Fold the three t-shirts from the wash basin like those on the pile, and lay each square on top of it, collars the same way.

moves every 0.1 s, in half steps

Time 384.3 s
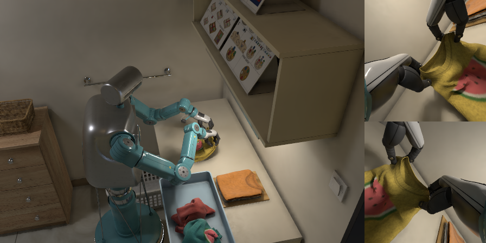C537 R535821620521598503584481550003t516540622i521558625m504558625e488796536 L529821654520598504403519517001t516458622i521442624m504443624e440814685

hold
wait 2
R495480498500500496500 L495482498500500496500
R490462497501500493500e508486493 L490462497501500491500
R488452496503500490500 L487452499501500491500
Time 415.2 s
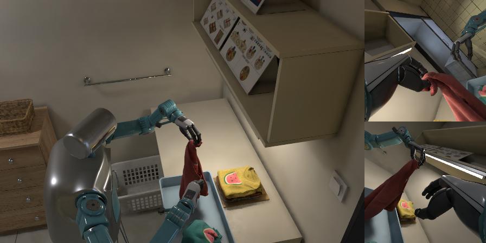C537 R507768482528579555535438570042t515518624i521575625m504575625e443760383 L507748539543577453448564557003t515458623i521441625m504440625e441778612

R492482516507492497500 L481412516483486485500
R492482516507494497500 L486412514485488484500
R493480514507496497500 L488410513485490484500
R493480514507496497500 L490410513484490483500
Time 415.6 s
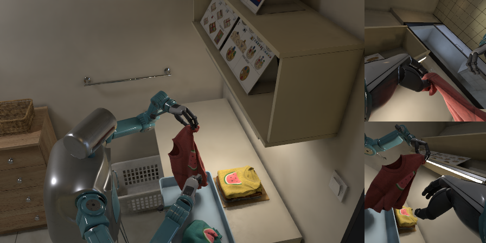C537 R506764485527575560531434568042t515518624i521575625m504575625e445761384 L504729542555566449451575545003t515458623i521441625m504440625e442773614

R491480515507494497500 L493412514486490482500
R491482515506494498500 L493412514487490484500
R493482514507494497500 L491410515487490484500
R493482514507496497500e505496502 L489408515486490482500
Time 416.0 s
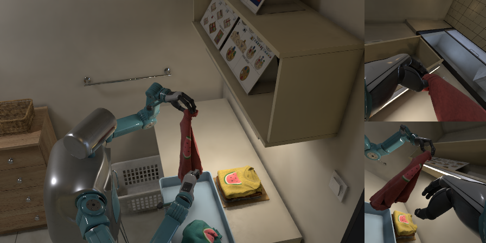C537 R504759489526571566526429566042t515518624i521575625m504575625e446762385 L503707545568552448459585532003t515458623i521441625m504440625e444766613

R493482514507496497500 L490410517486490482500
R491482515507496497500 L491412515487490484500
R492484512507494497500 L490416513487492484500
R495490509 L492446507
